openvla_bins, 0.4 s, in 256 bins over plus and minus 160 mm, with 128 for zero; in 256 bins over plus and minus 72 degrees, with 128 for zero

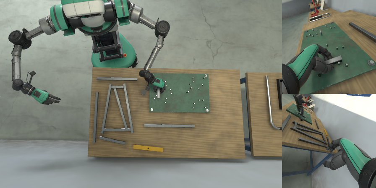R -580 31 1036, 37 31 88, 80 38 -47, 40, tips 15 19 124, 24 74 125, 6 74 125, -10 40 66, -21 39 59. L 137 -19 1173, 4 53 85, -100 1 4, 18, tips 14 -29 125, 23 -62 126, 6 -62 126, -10 -43 56, -22 -42 51. Base. Camera 1200, 0 -12 -99

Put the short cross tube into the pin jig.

128 128 128 128 128 128 107 128 128 128 128 128 128 128 128 128 128 128 128 128 128 128 127 126 114 128 128 128 92 128 135 128 128 119 128 128 121 128 128 129 131 127 128 130 128 128 128
